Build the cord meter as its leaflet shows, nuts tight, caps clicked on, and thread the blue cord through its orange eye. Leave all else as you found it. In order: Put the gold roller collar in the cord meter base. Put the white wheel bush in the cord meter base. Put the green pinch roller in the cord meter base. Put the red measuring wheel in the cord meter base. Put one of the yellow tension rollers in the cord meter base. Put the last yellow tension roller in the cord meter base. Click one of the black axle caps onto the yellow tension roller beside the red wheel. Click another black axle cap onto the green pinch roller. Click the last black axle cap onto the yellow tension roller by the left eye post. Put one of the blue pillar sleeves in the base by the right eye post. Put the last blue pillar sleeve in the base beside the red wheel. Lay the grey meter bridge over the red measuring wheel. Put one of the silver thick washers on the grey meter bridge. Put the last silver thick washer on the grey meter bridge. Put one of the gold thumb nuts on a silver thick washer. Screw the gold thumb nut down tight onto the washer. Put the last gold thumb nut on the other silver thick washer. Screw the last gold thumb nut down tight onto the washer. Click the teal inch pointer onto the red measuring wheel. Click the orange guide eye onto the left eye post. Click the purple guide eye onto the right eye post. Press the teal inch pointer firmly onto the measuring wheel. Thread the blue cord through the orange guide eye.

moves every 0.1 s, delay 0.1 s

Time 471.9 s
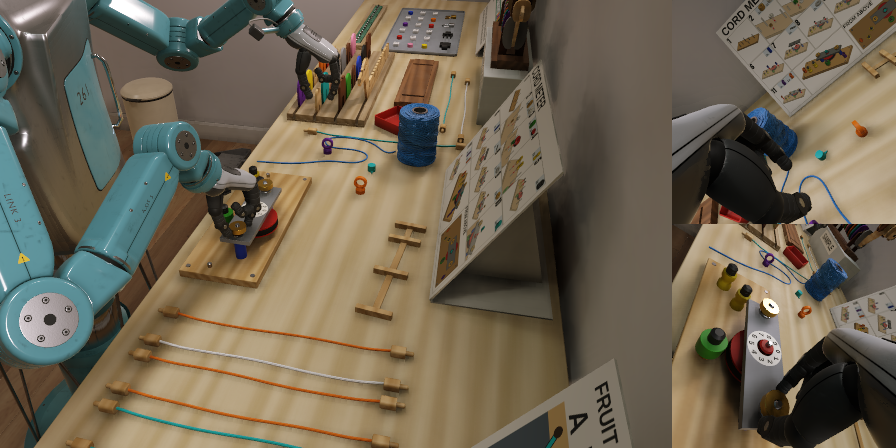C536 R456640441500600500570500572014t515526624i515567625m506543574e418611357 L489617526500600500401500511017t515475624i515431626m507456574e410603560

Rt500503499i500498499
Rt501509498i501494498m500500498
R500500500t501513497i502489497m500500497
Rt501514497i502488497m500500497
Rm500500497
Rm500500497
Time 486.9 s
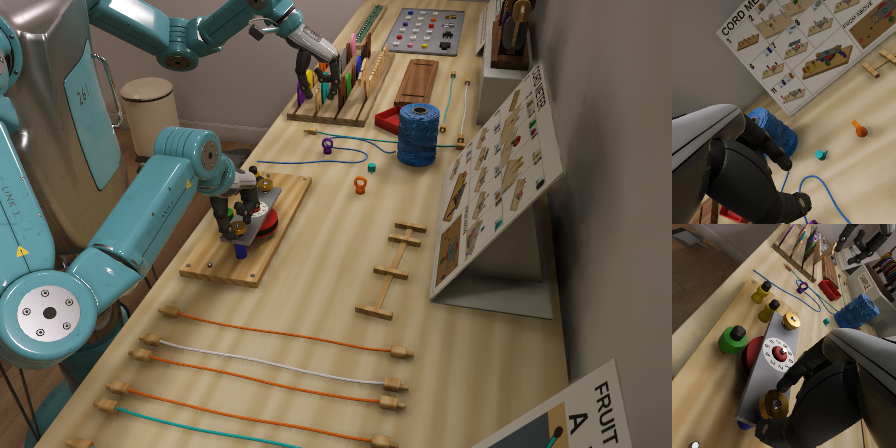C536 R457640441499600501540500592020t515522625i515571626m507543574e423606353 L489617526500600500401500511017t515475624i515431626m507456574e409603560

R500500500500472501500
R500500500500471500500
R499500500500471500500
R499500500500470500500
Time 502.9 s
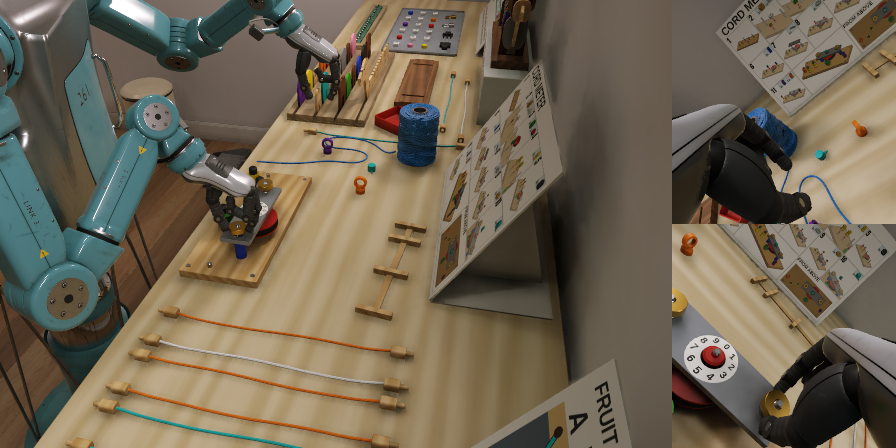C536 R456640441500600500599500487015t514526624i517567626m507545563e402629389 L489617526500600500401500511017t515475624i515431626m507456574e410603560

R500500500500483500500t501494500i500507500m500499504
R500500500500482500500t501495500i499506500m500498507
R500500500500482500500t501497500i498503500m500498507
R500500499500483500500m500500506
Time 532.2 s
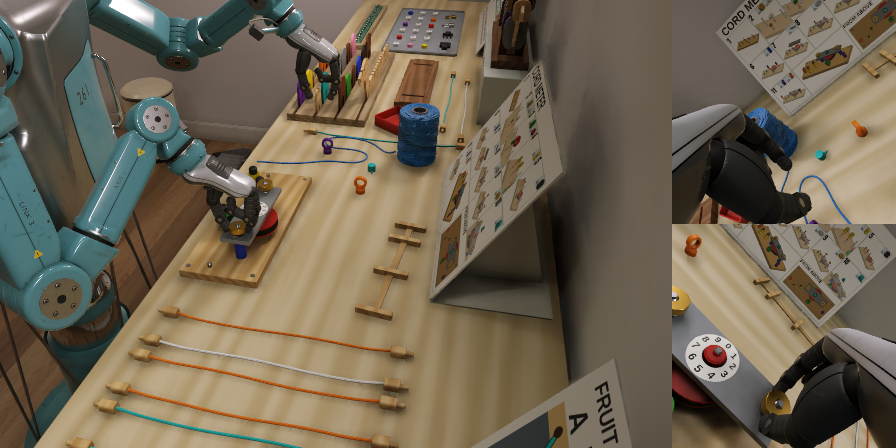C536 R457640441500600501599500487012t515527624i518563626m507545563e400629390 L489617526500600500401500511017t515475624i515431626m507456574e409603560

R500500500500505500500
R500500500499506500500
R500500500499507500500
R500500500500507500500
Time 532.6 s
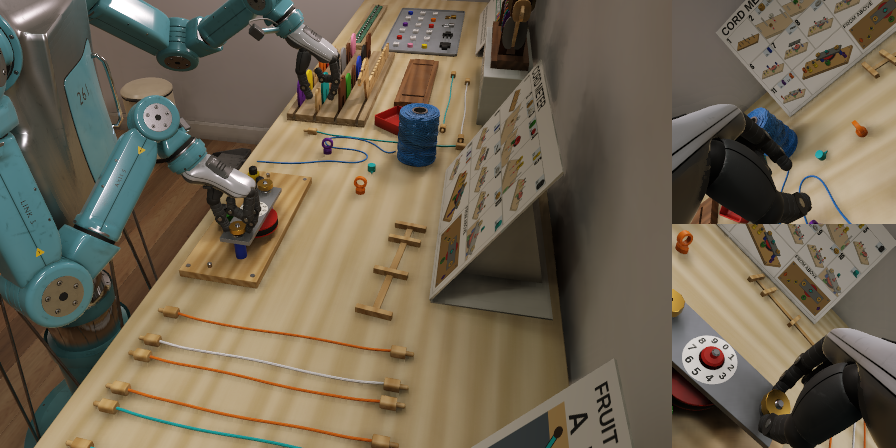C536 R457640441500600500598500482012t515527624i518563626m507545563e400629392 L489617526500600500401500511017t515475624i515431626m507456574e409603560

R500500500500506500500
R500500500500504501500
hold
hold
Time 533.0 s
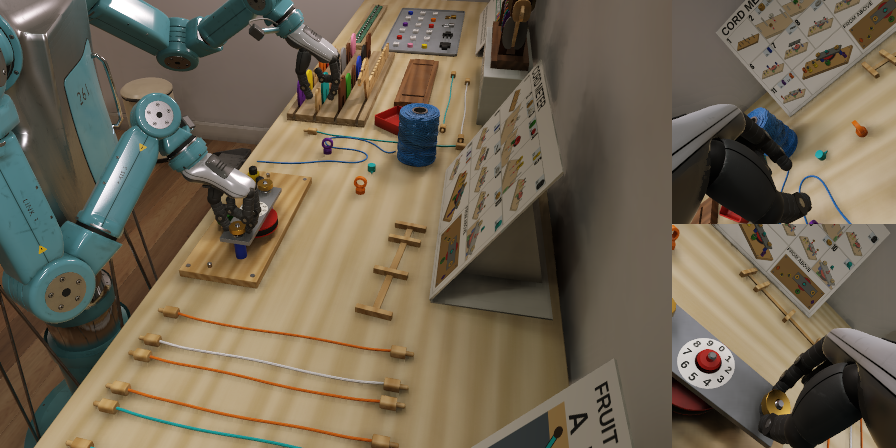C536 R457640441500600500597500476012t515527624i518563626m507545563e399630394 L489617526500600500401500511017t515475624i515431626m507456574e410603560

R500500500500500500500t510519494i501481493
R500500500500498500500t504507499i500494499
R500500500500495500500t500499500i500501500
R499500500500492500500t500499500i500501500
R499500500500488500500t500499500i500502500e504498484
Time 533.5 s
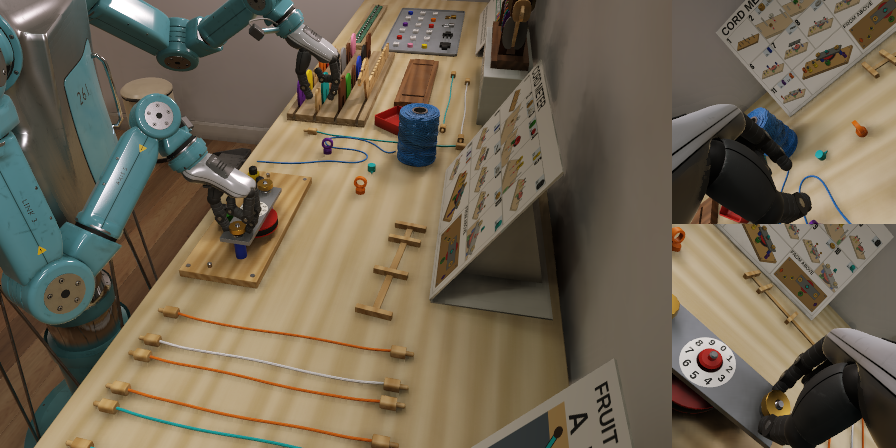C536 R457640441500600500598500480014t514526624i518564626m507545563e400630393 L489617526500600500401500511017t515475624i515431626m507456574e409603560

R500500500500485500500t500498500i500502500
R500500500500484500500t501495500i500505500m500500502
R500500500500483500500t501494500i499507499m500499506
R500500500500483500500t501497500i498505499m500498507
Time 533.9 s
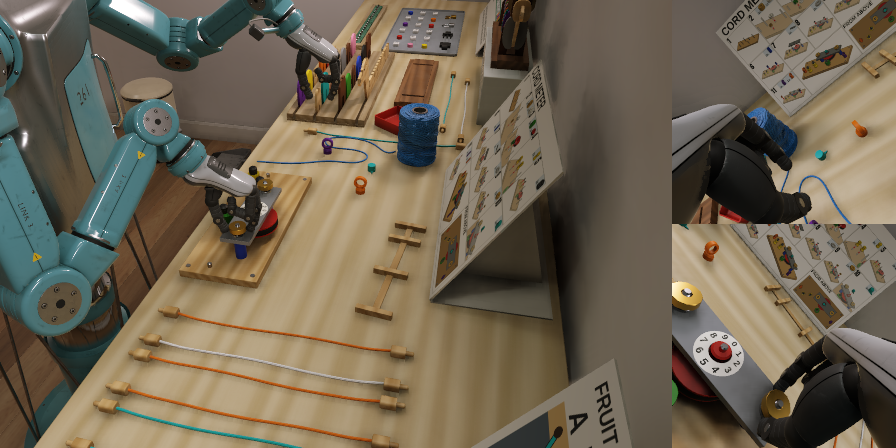C536 R457640441500600500600500500018t514523624i518568626m507545563e401628386 L489617526500600500401500511017t515475624i515431626m507456574e410603560

R500500499501483500500m500499507
R500500499501483500500i498501500m499500505
R500500500500483500500m499500504
R500500500500484500500m500500502
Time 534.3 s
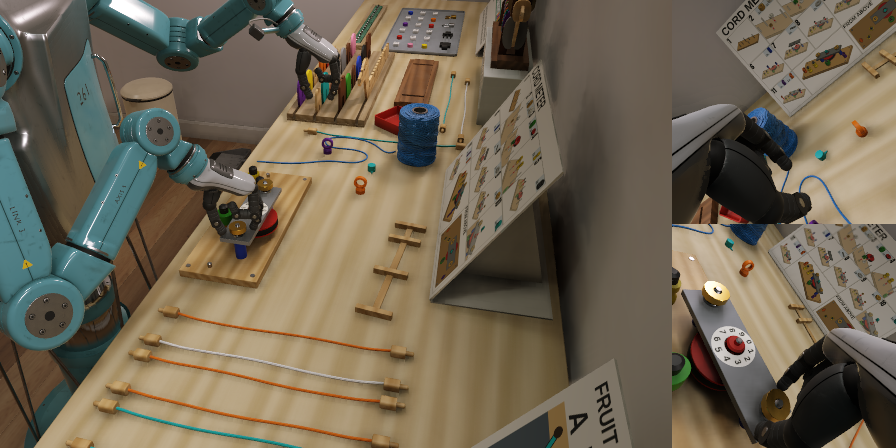C536 R456640441500600500597500525023t515520624i516573625m506543572e403626377 L489617526500600500401500511017t515475624i515431626m507456574e410603560

R500500500500484500500
R500500499500483500500
R500500499500483500500
R501500500500483501500
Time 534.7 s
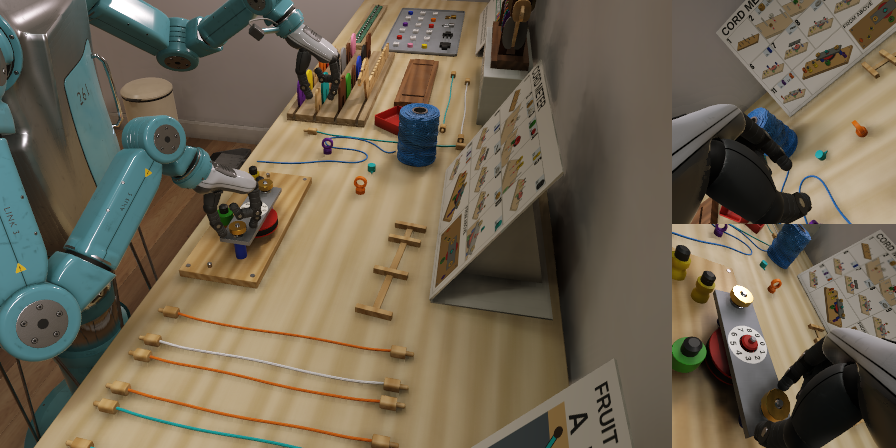C536 R456640441500600500587500549023t515520624i515574625m506543574e406623370 L489617526500600500401500511017t515475624i515431626m507456574e410603560

R501500500501483501500
R500500500501484500500m500500501
R500500500500485500500
R500500500500490500500
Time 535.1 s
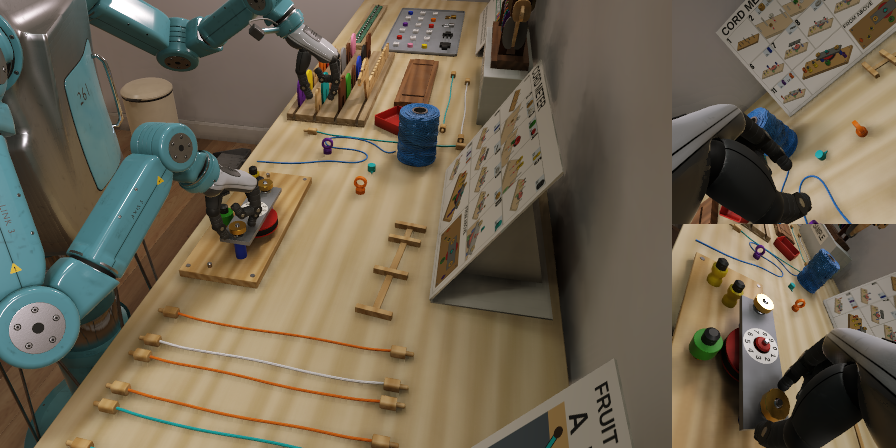C536 R457640441500600500573500569023t515520624i515574625m506543574e410619363 L489617526500600500401500511017t515475624i515431626m507456574e410603560

hold
hold
Rt500503500i500498500
Rt500505500i500496500
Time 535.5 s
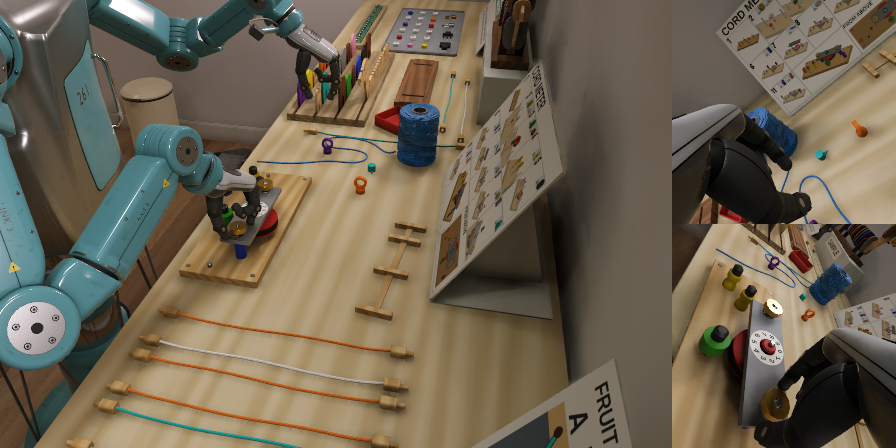C536 R457640441500600500566500575023t515520624i515574625m507543574e412617361 L489617526500600500401500511017t515475624i515431626m507456574e410603560

Ri500496500
Rt500504500i500495500
Rt500504500i500495500
Rt500504500i500495500
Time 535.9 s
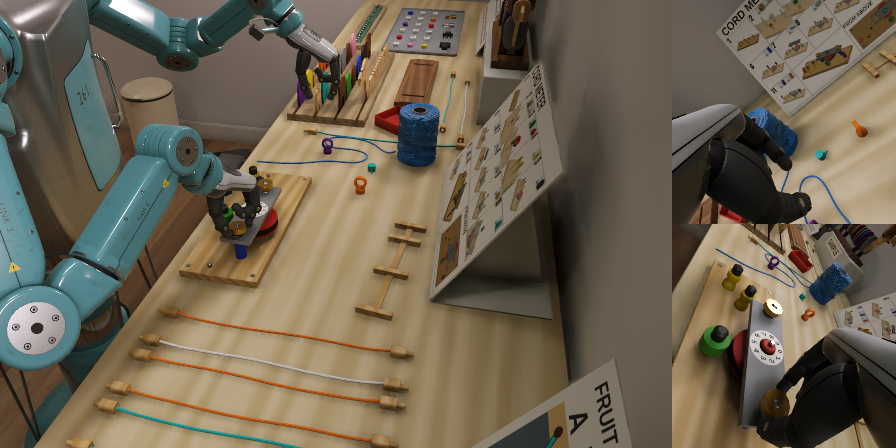C536 R457640441500600500567500575015t515525624i515568625m507543574e412617361 L489617526500600500401500511017t515475624i515431626m507456574e410603560

Rt500499500i500495500
Rt500504499i500496499
Rt501514496i502487496m500500498
Rt502524492i503479492m500500497
Rt502526491i504476491m500500497
Rm500500497
Rm500500497
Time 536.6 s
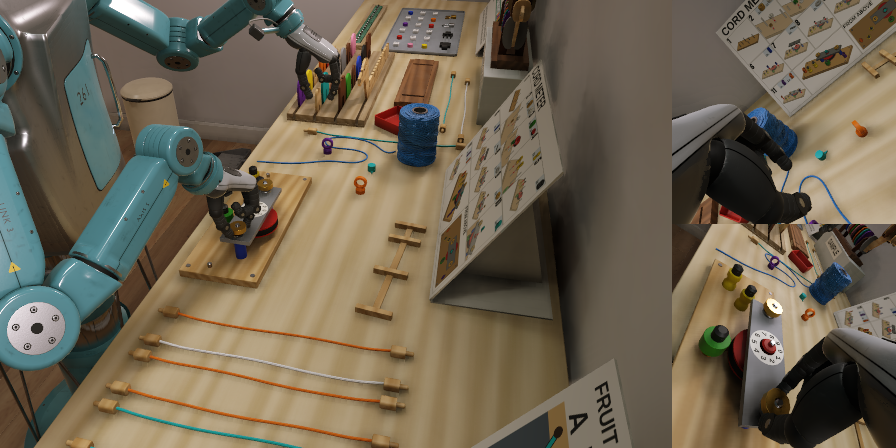C536 R457640441500600500567500575011t515528624i515564625m507543571e412617361 L489617526500600500401500511017t515475624i515431626m507456574e410603560

Rm500500497
Rm500500497
hold
Rm500500497
hold
